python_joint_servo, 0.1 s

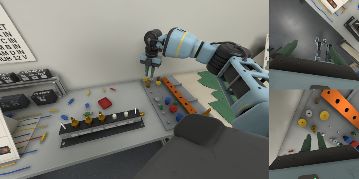R joints 126 62 -91 79 -87 95 -95, 550 -472 100, 0 1 -100, -93 -37 0, 22. L joints 148 58 -81 112 119 -114 61, 399 290 291, 0 0 -100, 0 -100 0, 110. Torso joints 378. Base. Head -40 40. Camera 190 -55 440, 59 -49 -64, -64 -77 0
right.servo_j([2.196, 1.089, -1.593, 1.382, -1.527, 1.662, -1.654])
right.gripper.move(0.022)
left.servo_j([2.589, 1.011, -1.421, 1.948, 2.073, -1.988, 1.068])
left.gripper.move(0.110)
torso.move(0.378)
base.move(0.000, 0.000, 0.000)
head.move(-0.696, 0.698)

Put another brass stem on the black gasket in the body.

right.servo_j([2.201, 1.094, -1.642, 1.390, -1.520, 1.615, -1.653])
left.servo_j([2.590, 1.010, -1.421, 1.947, 2.074, -1.989, 1.068])
